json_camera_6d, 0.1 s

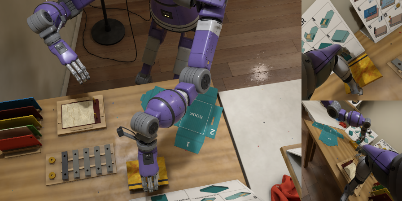R -298 -123 1116, 12 58 81, 66 56 -50, 96, tips 15 -37 106, 21 130 107, 4 130 108, -13 131 105. L -20 250 998, -1 41 91, -14 -90 40, 96, tips 15 21 118, 21 -115 119, 4 -115 120, -13 -116 116. Base. Camera 1902, 0 -47 -88
{"right": {"position": [-0.298, -0.123, 1.116], "rotation": [0.745, -0.590, 0.313, 0.657, 0.563, -0.502], "gripper": 0.096, "thumb": [0.015, -0.037, 0.106], "index": [0.021, 0.130, 0.107], "middle": [0.004, 0.130, 0.108], "ring": [-0.013, 0.131, 0.105]}, "left": {"position": [-0.020, 0.250, 0.998], "rotation": [-0.990, 0.124, -0.066, -0.140, -0.905, 0.403], "gripper": 0.096, "thumb": [0.015, 0.021, 0.118], "index": [0.021, -0.115, 0.119], "middle": [0.004, -0.115, 0.120], "ring": [-0.013, -0.116, 0.116]}, "base": [0.000, 0.000, 0.000]}

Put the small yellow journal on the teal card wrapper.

{"right": {"position": [-0.298, -0.123, 1.116], "rotation": [0.745, -0.590, 0.313, 0.657, 0.563, -0.502], "gripper": 0.096, "thumb": [0.015, -0.036, 0.106], "index": [0.021, 0.129, 0.107], "middle": [0.004, 0.130, 0.109], "ring": [-0.013, 0.131, 0.104]}, "left": {"position": [-0.020, 0.263, 1.021], "rotation": [-0.989, 0.128, -0.077, -0.148, -0.905, 0.399], "gripper": 0.096, "thumb": [0.015, 0.021, 0.119], "index": [0.021, -0.114, 0.118], "middle": [0.004, -0.115, 0.121], "ring": [-0.013, -0.116, 0.116]}, "base": [0.000, 0.000, 0.000]}
